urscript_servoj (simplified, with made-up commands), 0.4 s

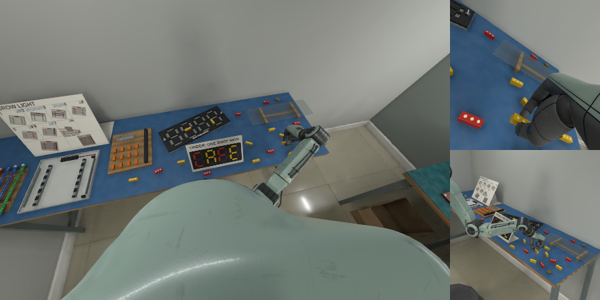R joints 61 27 84 27 -84 -43, 476 -495 68, 1 -1 -100, 97 -24 1, 1, tips 19 43 148, 22 72 150, 8 53 80, -13 50 71. Torso joints 635. Base. Camera 95 -18 799, 50 -13 -86, -26 -96 0
servoj([1.0610, 0.4778, 1.4699, 0.4636, -1.4692, -0.7555])
rq_move(253)
set_thumb([0.019, 0.043, 0.148])
set_index([0.022, 0.072, 0.150])
set_middle([0.008, 0.053, 0.080])
set_ring([-0.013, 0.050, 0.071])
set_torso([0.635])
set_base([0.000, 0.000, 0.0000])

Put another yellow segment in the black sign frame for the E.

servoj([0.9408, 0.4909, 1.5329, 0.4582, -1.5212, -0.6942])
rq_move(255)
set_thumb([0.020, 0.047, 0.147])
set_index([0.022, 0.069, 0.149])
